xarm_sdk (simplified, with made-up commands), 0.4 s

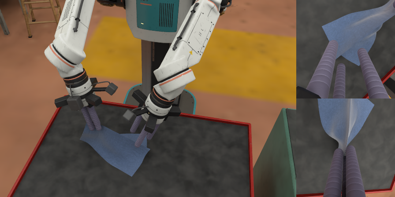R 805 -63 1059, 17 27 -95, 51 80 32, 9. L 811 75 1051, 15 -34 -93, -53 -82 21, 44. Camera 1327 205 1766, -68 -14 -72, -20 98 0
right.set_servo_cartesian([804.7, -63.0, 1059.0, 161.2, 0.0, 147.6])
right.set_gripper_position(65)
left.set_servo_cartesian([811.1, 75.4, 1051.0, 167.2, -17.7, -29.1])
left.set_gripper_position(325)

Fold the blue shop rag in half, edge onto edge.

right.set_servo_cartesian([805.0, -62.8, 1058.8, 161.2, 0.0, 147.6])
right.set_gripper_position(0)
left.set_servo_cartesian([814.9, 76.2, 1029.1, 157.1, -22.4, -25.8])
left.set_gripper_position(349)
